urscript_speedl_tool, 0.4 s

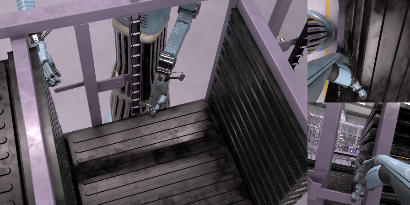R -338 1400 989, 53 80 -29, 6 -37 -93, 34, tips 16 64 127, 25 114 127, 6 115 127, -11 116 122, -27 118 106. L 54 1612 949, -45 4 -89, -9 -100 0, 32, tips 16 -65 127, 25 -114 127, 6 -114 127, -12 -115 123, -28 -117 106. Camera 2614, 3 85 53, 100 -3 0

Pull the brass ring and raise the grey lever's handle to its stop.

speedl(in_tool([0.003, -0.003, -0.001, 0.00, 0.00, 0.00]), a=5) # right
rq_move(204) # right
set_thumb([0.000, 0.012, -0.001]) # right
set_index([0.000, -0.004, -0.001]) # right
set_middle([0.000, -0.004, -0.001]) # right
set_ring([0.000, -0.005, 0.000]) # right
set_little([0.000, -0.004, 0.000]) # right
speedl(in_tool([-0.110, 0.023, -0.129, -0.28, -0.16, -0.18]), a=5) # left
rq_move(161) # left
set_thumb([-0.001, 0.003, 0.002]) # left
set_index([0.000, 0.000, 0.000]) # left
set_middle([0.000, 0.000, 0.000]) # left
set_ring([0.000, 0.000, 0.000]) # left
set_little([0.000, 0.000, 0.000]) # left
